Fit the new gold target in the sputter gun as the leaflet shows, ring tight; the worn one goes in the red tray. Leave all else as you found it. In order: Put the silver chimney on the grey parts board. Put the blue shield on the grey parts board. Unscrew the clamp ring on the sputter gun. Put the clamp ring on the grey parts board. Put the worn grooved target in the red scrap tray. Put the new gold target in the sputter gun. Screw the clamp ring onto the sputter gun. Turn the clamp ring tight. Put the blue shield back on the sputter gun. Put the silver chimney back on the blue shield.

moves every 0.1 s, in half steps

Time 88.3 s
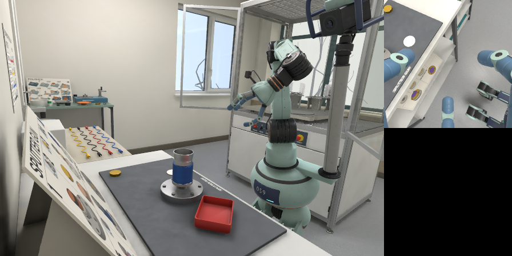C513 R546530456434572520567545559089t500445647i545526647m455526647e602466526

R508472462467488486500t500498500
R508472462469486488500
R508470460469486488500
R508472460467486486500
R508472462467486486500
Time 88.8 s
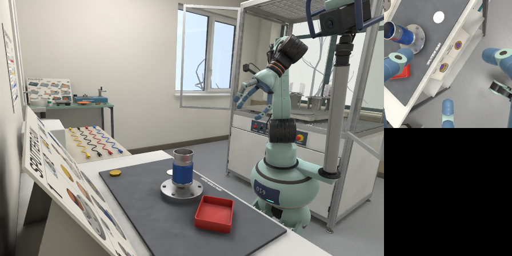C513 R548523444443581489566554552095t500444647i548528647m452528647e606468535

R508472462467486486500
R508472462467486486500
R510474461469488486500
R508474462469488486500
R507476464471488488500
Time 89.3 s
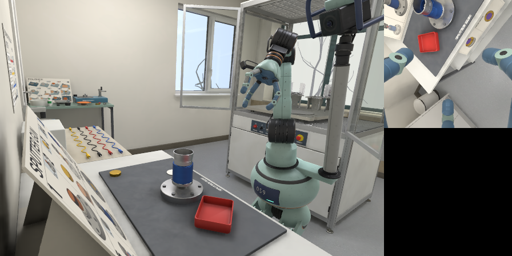C513 R551515433457580459568559543095t500444647i548528647m452528647e613469538

R507480472476490491500
R506486478480492494500
R503492487489494496500
R501496496495498497500
hold
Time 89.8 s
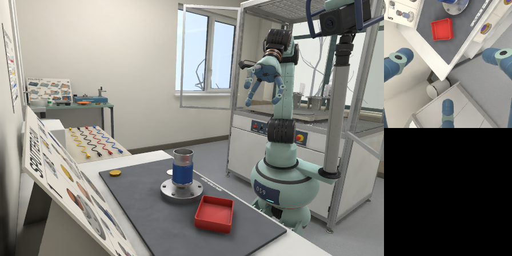C513 R552512429463577448569561540095t500444647i548528647m452528647e617469538

R500500500
hold
B504498500
B514492500
B527484500
B539477499
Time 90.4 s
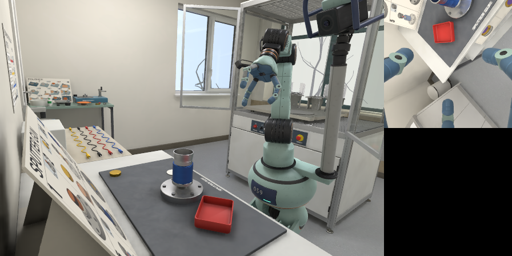C513 R547512428462576448569561540095t500444647i548528647m452528647e610469537

B547473499
B550472499
B547474500
B540477500
B530482500
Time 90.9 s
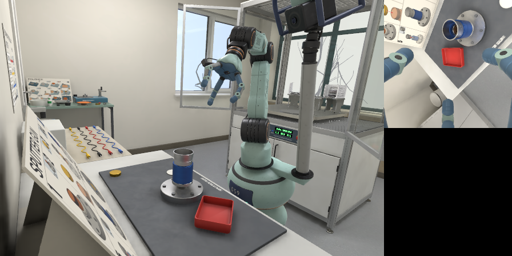C513 R516512424463577448569560540095t500444647i548528647m452528647e582469534

B517490499
hold
hold
hold
hold
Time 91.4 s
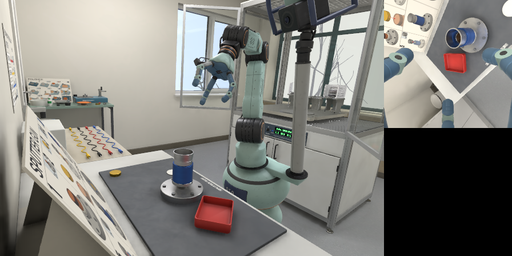C513 R513512424462577448569561539095t500444647i548528647m452528647e577469533

hold
hold
hold
R491504487505504495500
R480508473510508488500
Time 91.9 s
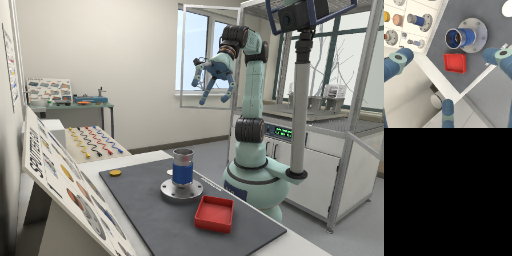C513 R512512423463578449570559539095t500444647i548528647m452528647e576468531

R469516457515510483500
R463524450518512478500
R463534448520516476500
R463540450520518476500
R468546453520516476500
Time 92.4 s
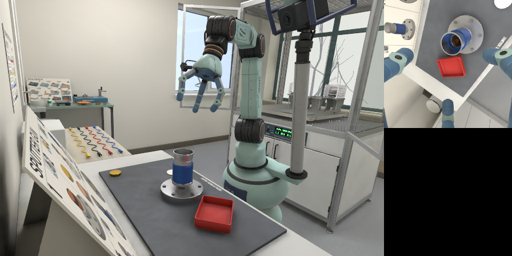C513 R503520411475591468585537537095t500444647i548528647m452528647e563465506

R471552457522516477500
R474556462522518477500
R477560468522518477500
R483560477522516479500
R489556484521514481500
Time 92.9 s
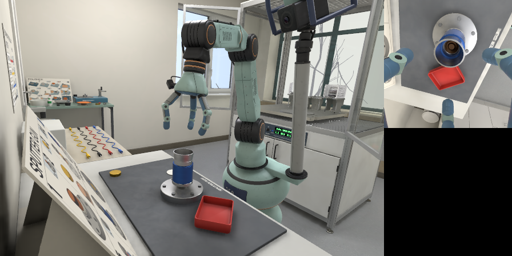C513 R497536402493599491596510528095t500444647i548528647m452528647e548471482

R494544493516512487500
R500532498511510492500
R500516500
R500504500502502498500
hold
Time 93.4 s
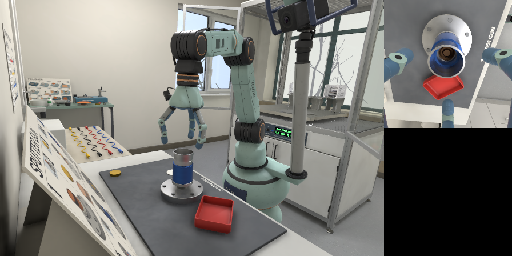C513 R496543401500600500598500521095t500444647i548528647m452528647e544475475

hold
R498522498t500507500i495497500m505497500
R496544499t500513500i490494500m510494500
R496546499i490494500m510494500
R500536498t500511500i490494500m510494500
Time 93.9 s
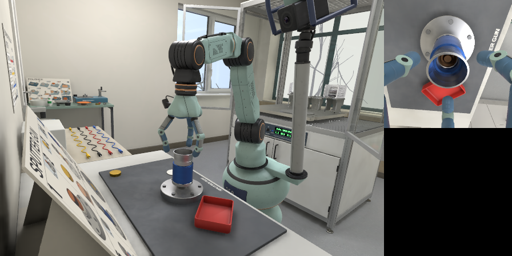C513 R496550401500600500598500521077t500455647i541523647m459523647e543475473

R502522500t500512500i489494500m511494500
R500512500t500512500i489494500m511494500
Rt500512500i489494500m511494500
R500502500t500501499i498499499m502499499
Rt500506497i492495496m508495496
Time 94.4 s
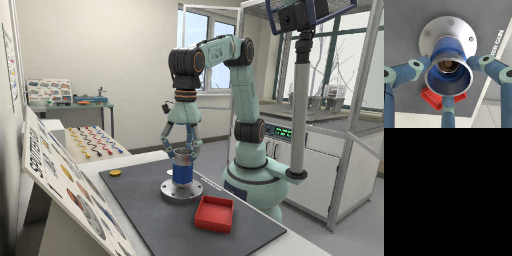C513 R496553401500600500598500521053t500466647i530518647m470518647e542476473

Rt500512495i484490493m516490493
Rt500516494i481489492m519489492
Rt500515495
R500498500m518490493
hold
R500498500
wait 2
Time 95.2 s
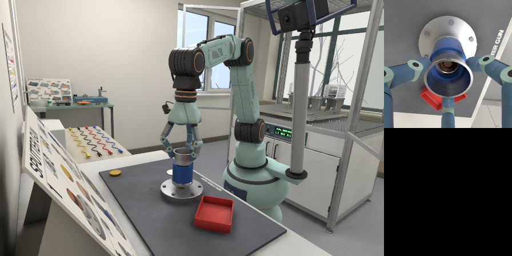C513 R496554401500600500598500521051t500467646i529517646m471517646e542476473

R500484500
R501470504
R494464522500508500500
R484466544500520500500
R476480570500530500500
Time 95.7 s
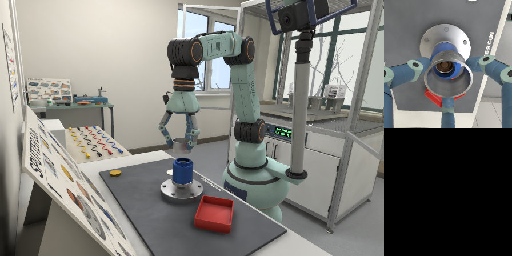C513 R493546408500600499599500512051t500467646i529517646m471517646e544474477

R469496590502536500500
R465506599502538500500
R464514601500538502500
R467524599500538502500
R468534594502538500500
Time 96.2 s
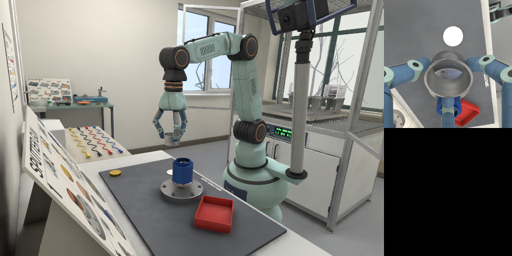C513 R484550434500600499597500476051t500467646i529517646m471517646e549469488

R469548586502538500500
R471562577502538500500
R479576559502532502500
R486586542502524502500
R493578524502514502500
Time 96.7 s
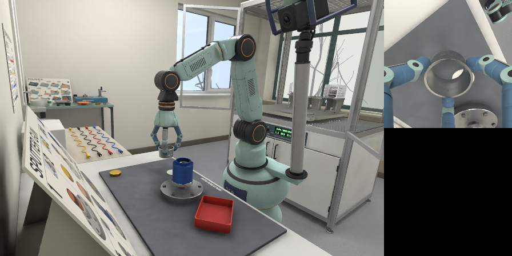C513 R478570450500600500586500450051t500467646i529517646m471517646e547469490

R496562509
R498540502
R500524500
R502510500
hold
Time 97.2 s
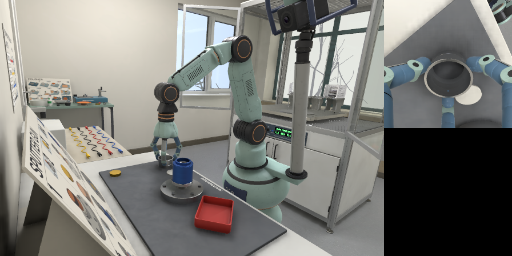C513 R478578451500600500586500449051t500467646i529517646m471517646e543471488

R500500500
hold
hold
Ri483489493m517489493
hold
R500500500
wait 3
Rt500507498i491494497m509494497
R500498500t500501500i499500500m501500500
Rt500498500i502501500m498501500
R500494500t500496500i503502500m497502500
R500480500t500489500i509505500m491505500
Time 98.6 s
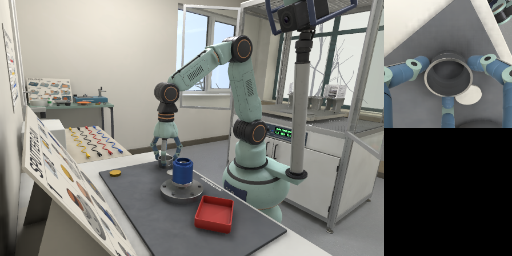C513 R477578451500600500586500449056t500464646i532518646m468518646e543471488

R500460500t500477500i521512500m481511500
R501440496498510500500t500481500i517510500m484509500
R505426487500520500500t500489500i510506500m489506500
R512422467500528500500
R518428447500534500500
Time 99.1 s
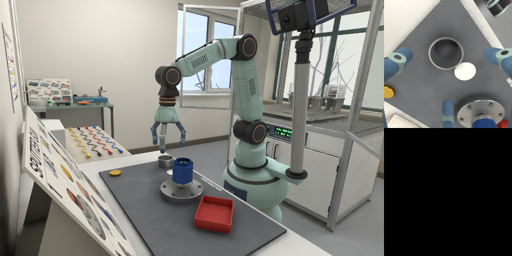C513 R479561448499600500579501438097t500443646i549528646m451528646e549469491

R524442430500538500500
R528460419500540498500
R531476410500538498500
R532486406500538500500
R534494405500538500500
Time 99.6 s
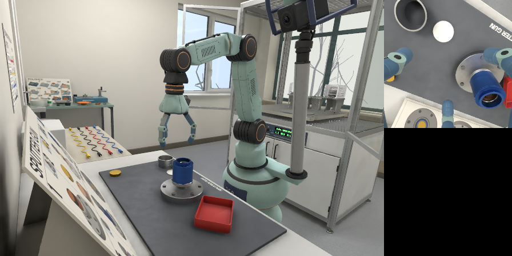C513 R487551425499600501552501414097t500443646i549528646m451528646e547470486

R533498410498538498500
R529500414498538498500
R527502421498538500500
R522502438498532500500
R516502458498524500500
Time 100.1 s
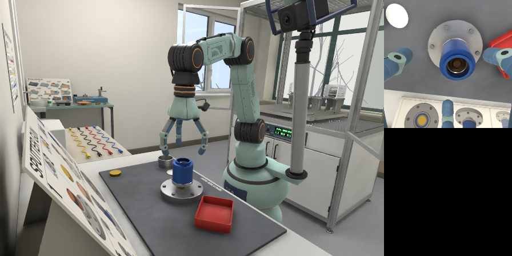C513 R495551404500600501520501402097t500443646i549528646m451528646e543475475

R506500480498514500500
R501500494
hold
hold
R500526500t500513500i489494500m511494500
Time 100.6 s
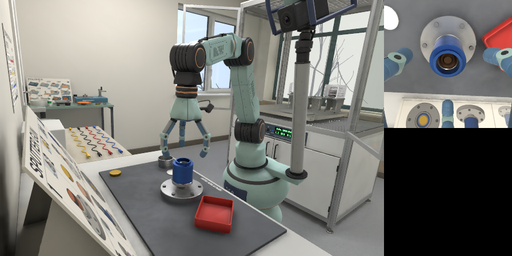C513 R496551401499600500514500401097t500444646i549528646m451528646e543475474

R500552500
R498556498t500511500i489494500m511494500
R498544500t500511500i490494500m511494500
R500530500t500511500i490494500m510494500
R502514500500500500500t500512500i490494500m510494500
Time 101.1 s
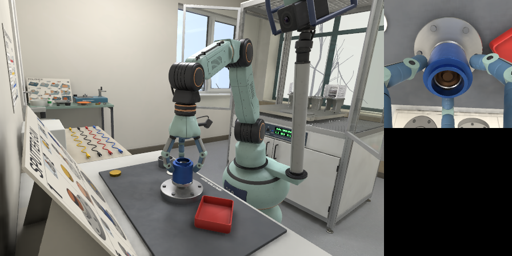C513 R496563401500600500514500401058t500463647i532519646m468518646e541477472

Rt500501500i499499500m501500500
R500502500t500505498i494496498m507496498
Rt500514495i483490493m518490493
Rt500522492i474485488m526485488
Ri475486489
Ri476486490
R500496500
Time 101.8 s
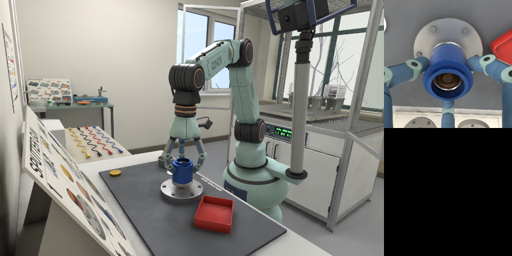C513 R496563401500600500514500401053t500465646i530517645m470517646e541477471

R500484500
R500468500500502500500
R500448500500510500500
R496432499500520500500
R469434496500528500500
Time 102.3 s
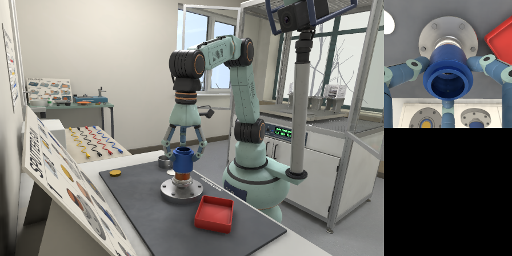C513 R496553401500600500506500400053t500465646i530517645m470518646e542476473

R438448494500534500500
R412480491500538500500
R400512490500540500500m524484490
R402540489500538500500
R411560492500538500500
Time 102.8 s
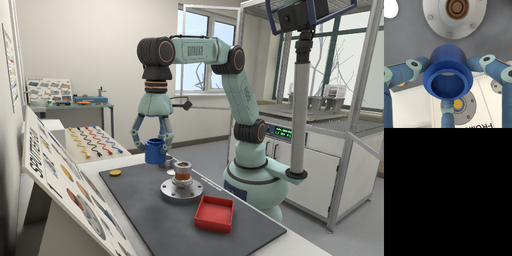C513 R474550398501600500472500404053t500465646i530517645m470517646e530485464

R432580496500532502500
R454592497500524502500
R479584496498514502500
R491566498
R498542500
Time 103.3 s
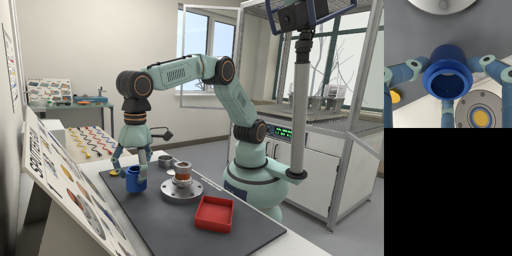C513 R462571397500600500454500411053t500465646i529517645m470517646e522494459

R500528502
R502514500
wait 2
Rt500515495i483489493m519488492
R500500500t500505498i494496498m507496498
R500498500t500499500i501501500m499501500
R500494500t500497500i503502500m497502500
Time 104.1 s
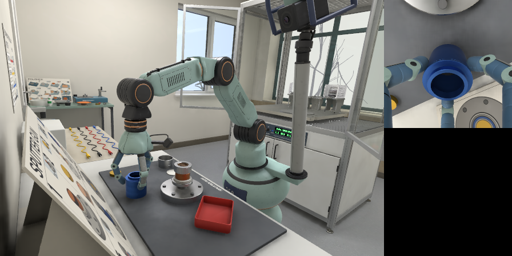C513 R462574397500600500455500411055t500464646i530518646m469517646e522494459

R500480500t500496500i504502500m496502500
R500462500500502500500t500483500i515509500m485509500
R504440501500510500500i514508501m487508501
R513426502500520500500t500489500
R537426503500528500500i504502500m497502500
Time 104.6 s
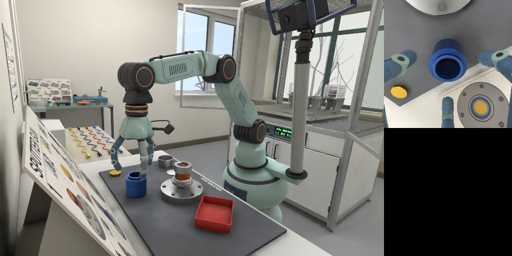C513 R464562398500600499448499415088t500447646i545526647m455526647e524492461

R565444507502534500500
R586466509502538500500
R596484509500538500500
R592496510500538500500
R584498509500538498500
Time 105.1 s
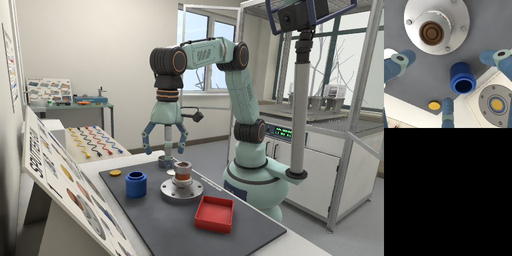C513 R485554400499600500422499437089t500447646i546527646m454526647e538479469

R564500505500532498500
R546500503500524498500
R523500501500514498500
hold
R500500500502500500500
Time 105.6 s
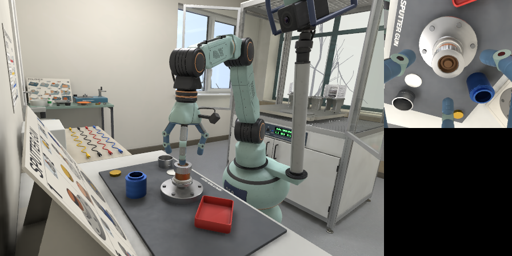C513 R496554401500600499412500453089t500447646i546527646m454526647e543475473

hold
hold
R498518500t500507500i495497500m505497500
R498536500t500513500i489494500m510494500
R500540500i489494500m510494500
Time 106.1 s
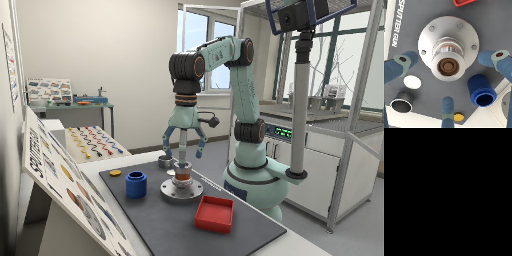C513 R496557401500600500412500453079t500453646i542524646m458524647e542476472

R500532500t500512500i490494500m510494500
R500518500t500511500i490494500m511494500
R500508500t500511500i490494500m511494500
Rt500510500i490494500m510494500
Rt500504499i495497498m506497498
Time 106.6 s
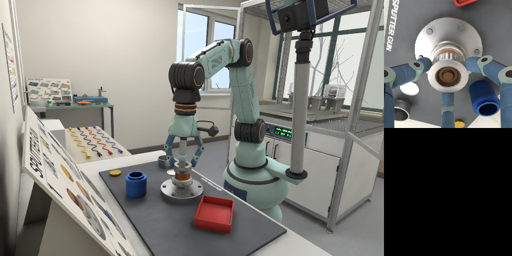C513 R496562401500600500412500453048t500469647i528516647m472516648e541477472

Rt500511496i486492494m515491493
Rt500519491i476486487m525485486
Rt500520491i476486487m526485486
Ri476486488m525485487
R500500500500498500500
R500498500500490500500
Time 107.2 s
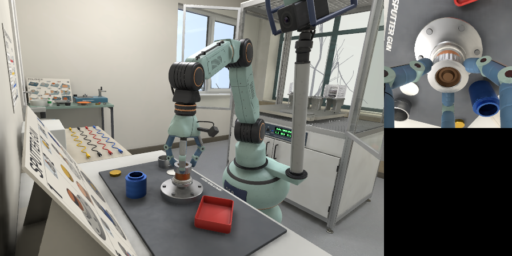C513 R496562401500600500412500452045t500470646i526515645m473516646e541477471

R500498500500480500500
R500498500498464500500
R498498500500446500500i479485489m526487487
R498498502500422500500
R498498502500402498500i481483489m528489487
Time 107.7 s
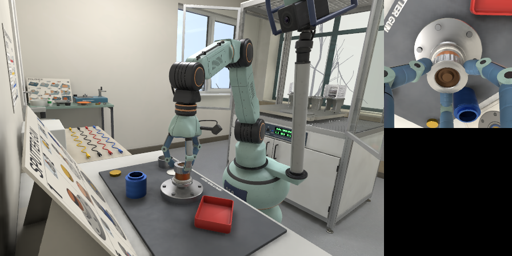C513 R496562401500600500439500421045t500469646i524517645m472514646e541477472

R498498502500390498500
R498498500500390500500i479485489m526486487
R500498500500390500500m524485488
R500498500500388498500
R500498500500390498500
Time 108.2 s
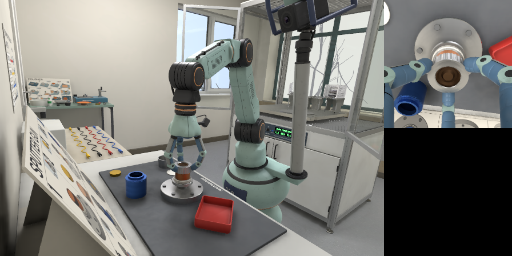C513 R496562401500600500536500407045t500470645i527515646m474516646e541477472

R500498500500390500500
R500498500500390500500
R500498500500390500500i476486488m523485488
R500498500500390498500
R500498500500392498500
